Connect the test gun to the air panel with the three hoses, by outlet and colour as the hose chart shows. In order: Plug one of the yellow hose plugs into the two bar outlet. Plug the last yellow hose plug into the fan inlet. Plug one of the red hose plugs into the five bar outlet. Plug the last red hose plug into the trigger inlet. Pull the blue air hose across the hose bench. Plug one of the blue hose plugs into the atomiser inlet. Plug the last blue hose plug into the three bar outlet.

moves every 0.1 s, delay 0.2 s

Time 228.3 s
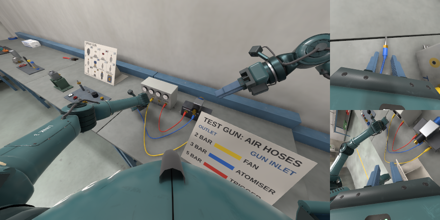C547 R547558328428568517566558548029e630532260 L445639393456575549575500567035e430568310 E503547

hold
hold
hold
hold
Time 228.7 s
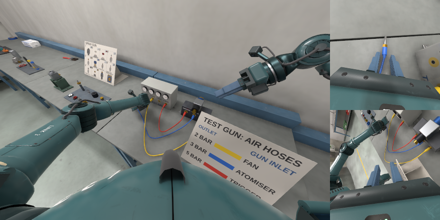C547 R547558328428568516566558548029e630532260 L446639393456574550575500566024e430568310 E503547

hold
hold
hold
hold
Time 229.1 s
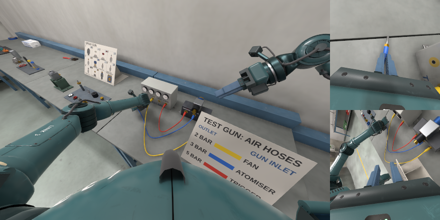C547 R547558328428568517566558548029e630532260 L446639393456574550575500567006e430568310 E503547

hold
L498502500499500499520
hold
L499502500500500500500
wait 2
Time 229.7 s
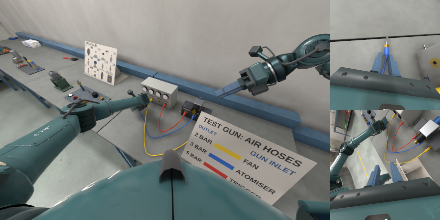C547 R547558328428568517566558548029e630532260 L445639393456575549575500567023e430568310 E503547

hold
hold
hold
hold
